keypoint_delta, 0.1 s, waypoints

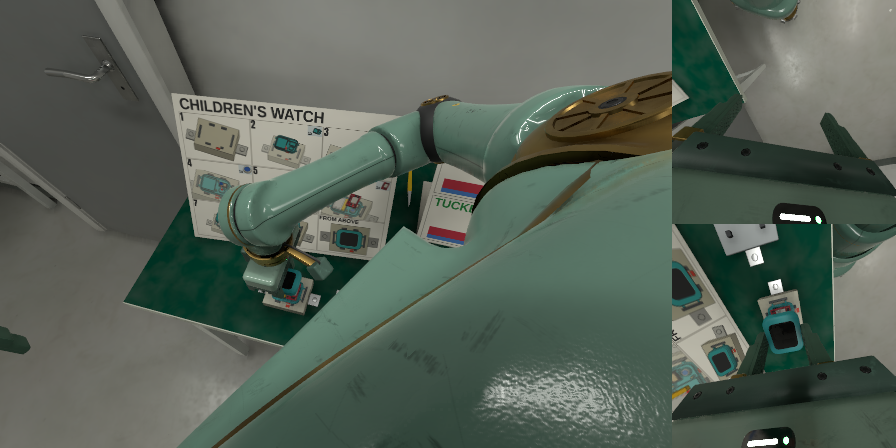R -94 534 211, 0 100 0, -25 0 -97, 46. L -418 391 29, 0 100 0, -70 0 -72, 110. Base. Camera 628, 0 86 52, 100 0 0

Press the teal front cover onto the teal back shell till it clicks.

R501519502499500491502500509 L500500500 B500500501
